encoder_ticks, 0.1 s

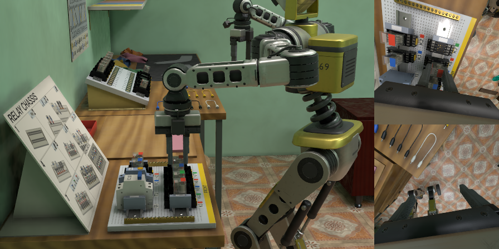R joints 82 56 -60 115 -84 113 -121, 384 -242 204, 0 0 -100, 0 -100 0, 110. L joints 89 134 -94 110 -91 85 -76, 115 584 80, 0 0 -100, -79 -61 0, 27. Torso joints 358. Base. Camera -574 1546 515, 54 -79 -28, -83 -56 -1
2981,2682,1368,3354,1093,3337,673,110,3058,3568,976,3299,1015,3013,1184,27,358,0,0,2048

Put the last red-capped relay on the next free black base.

2981,2682,1368,3354,1093,3337,673,110,3058,3566,968,3298,1012,3006,1185,0,358,0,0,2048
